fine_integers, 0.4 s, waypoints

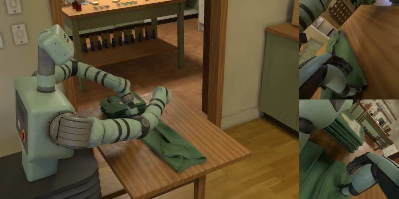R 582 145 16, 0 2 -100, 23 97 2, 38, tips 12 14 105, 18 64 105, 3 65 105. L 468 148 16, 1 -2 -100, -19 98 -2, 39, tips 13 -13 105, 18 -65 105, 4 -65 105. Base. Camera -127 -1206 903, 40 79 -45, 88 -47 -5
58242,14536,1614,-3582,-31206,-262,3810,1235,1402,10477,1769,6443,10544,329,6502,10524,46814,14818,1568,-2929,31162,-314,3871,1285,-1333,10499,1770,-6475,10522,351,-6453,10543,0,0,0

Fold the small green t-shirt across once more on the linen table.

58142,13992,1234,-3602,-31187,-319,2331,1230,2063,10456,1768,5574,10543,331,5628,10523,47010,14219,1313,-2926,31175,-348,2224,1260,-2197,10500,1770,-5602,10522,353,-5622,10555,14,-1,0
